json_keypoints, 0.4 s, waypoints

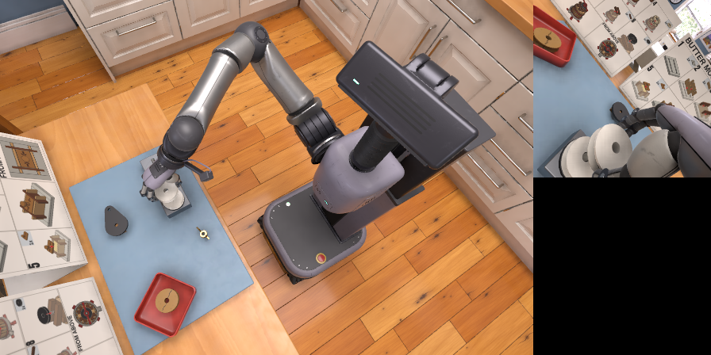R 502 -185 923, 0 -1 -100, 100 4 0, 49, tips 13 8 105, 20 70 105, 5 69 105, -8 35 47. Base. Camera 442 142 1640, -23 -31 -92, -87 49 6
{"arm": {"points": [501.7, -184.0, 1042.8, 467.6, -186.0, 922.8, 536.3, -183.3, 922.9], "thumb": [12.6, 8.3, 104.6], "index": [20.0, 69.9, 105.3], "middle": [5.4, 69.4, 104.9], "ring": [-8.3, 35.2, 47.2]}, "base": [0.0, 0.0, 0.000]}

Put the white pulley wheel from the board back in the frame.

{"arm": {"points": [500.7, -183.3, 1038.9, 473.9, -185.0, 918.9, 527.8, -182.9, 919.0], "thumb": [13.6, 25.8, 102.5], "index": [19.3, 60.8, 104.9], "middle": [5.4, 60.8, 103.2], "ring": [-8.3, 35.2, 47.1]}, "base": [0.5, -0.5, 0.000]}
